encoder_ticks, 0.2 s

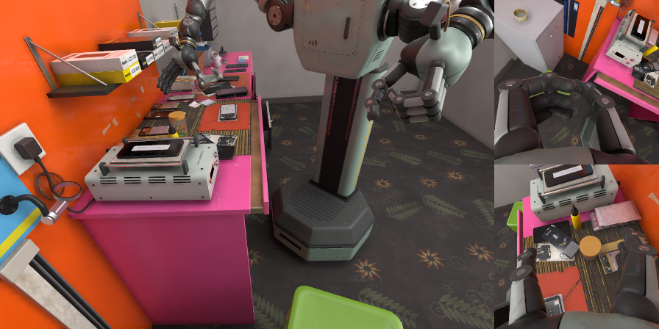R joints -2 127 -24 128 2 11 -165, 517 -326 184, 59 47 -66, 57 -82 -6, 126, tips 0 -75 145, 23 74 147, 0 74 147, -23 74 147. L joints 51 90 -24 129 -64 4 -155, 523 328 271, 66 -34 -67, -38 -92 10, 0, tips 0 0 145, 23 -11 108, 0 -11 108, -23 -11 108. Torso joints 609. Camera 931 456 452, -53 -60 -59, -72 69 -6
2028,3493,1780,3504,2074,2175,173,126,0,-75,145,23,74,147,0,74,147,-23,74,147,2623,3067,1776,3517,1321,2098,289,0,0,0,145,23,-11,108,0,-11,108,-23,-11,108,609

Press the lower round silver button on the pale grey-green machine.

2030,3495,1780,3504,2073,2176,175,126,0,-75,145,23,74,147,0,74,147,-23,74,147,2865,3016,1490,3572,1334,2020,321,0,0,0,145,23,-11,108,0,-11,109,-23,-11,108,607
